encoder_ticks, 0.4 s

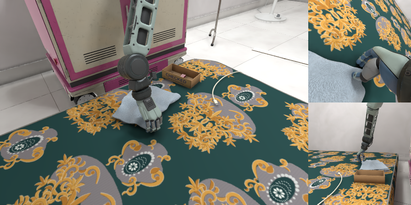R joints 123 102 -20 44 76 32 -95, -197 -676 21, -1 22 -98, 6 -97 -22, 26, tips 12 20 104, 17 59 105, 3 59 105, -10 59 102, -23 60 91. Camera -454 -1074 507, 44 64 -64, 81 -59 -3
3447,3213,1819,2548,2910,2414,968,26,12,20,104,17,59,105,3,59,105,-10,59,102,-23,60,91

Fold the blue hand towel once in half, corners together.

3433,3127,1801,2669,2988,2430,885,34,13,16,104,17,63,105,3,63,105,-10,63,102,-23,64,91
